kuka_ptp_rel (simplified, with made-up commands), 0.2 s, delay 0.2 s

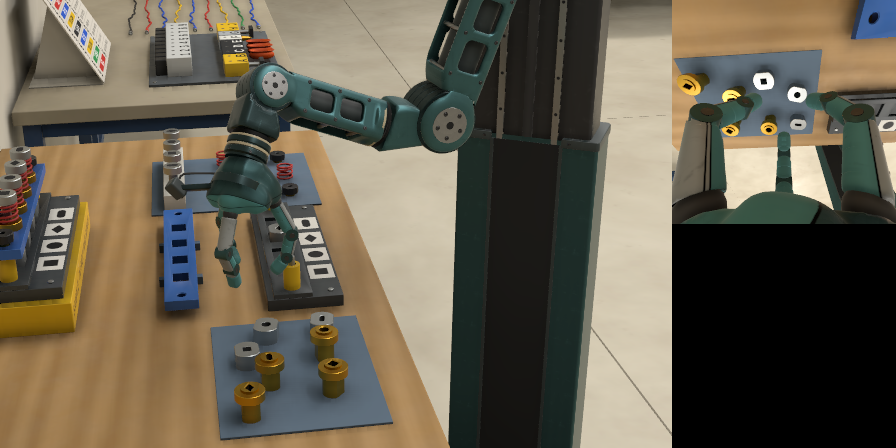R joints 48 13 99 28 -84 138, 393 -276 978, -1 0 -100, -100 3 1, 60, tips 0 -38 153, 33 19 153, -33 19 153. Torso joints 832. Base. Camera 1592 364 1627, -84 -36 -40, -38 92 -1

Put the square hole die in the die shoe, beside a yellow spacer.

PTP_REL {A1 -0.19, A2 -0.14, A3 -7.26, A4 1.16, A5 6.64, A6 -3.48}
GRIP(59.5)
